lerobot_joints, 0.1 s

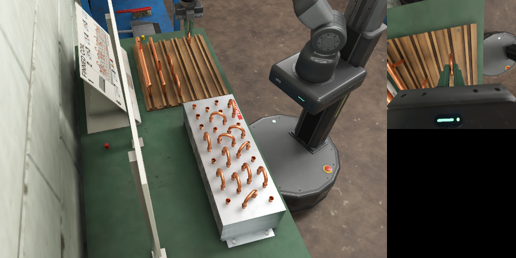R joints 50 44 81 0 54 -114, 353 -447 95, 0 0 -100, -90 43 0, 9. Torso joints 456. Base. Camera 1034 532 926, -37 -50 -78, -81 58 1
{"j1.pos": 49.6, "j2.pos": 44.5, "j3.pos": 81.4, "j4.pos": -0.2, "j5.pos": 54.1, "j6.pos": -114.2, "grip.pos": 8, "t1.pos": 456.0, "forward.pos": 0.0, "left.pos": 0.0, "turn_left.pos": 0.0}

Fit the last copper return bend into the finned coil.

{"j1.pos": 44.2, "j2.pos": 41.0, "j3.pos": 84.3, "j4.pos": 0.0, "j5.pos": 55.1, "j6.pos": -102.9, "grip.pos": 0, "t1.pos": 456.0, "forward.pos": 0.0, "left.pos": 0.0, "turn_left.pos": 0.0}
